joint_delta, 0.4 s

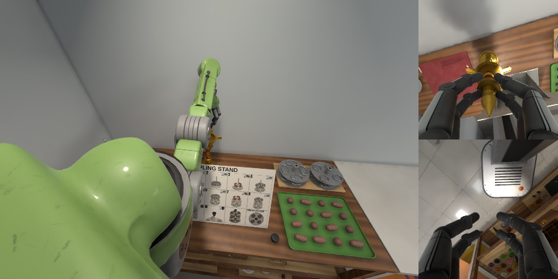R joints -10 -51 19 118 148 104 68, 192 -176 808, 0 0 -100, 0 100 0, 29, tips 18 -23 147, 18 23 146, -18 23 146, -18 -23 147. L joints 41 50 48 14 59 -146 135, 522 587 1166, 0 0 -100, 46 -89 0, 18, tips 18 17 146, 18 -17 146, -18 -18 147, -18 22 146. Torso joints 800. Base. Head 50 42. Camera 86 66 1653, 48 57 -67, 77 -64 0

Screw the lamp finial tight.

R500498506491504492503500t500500500i500500500m500500500r500500500 L492478483564550441249489t500494500i500506500m500499500r500500500 T503
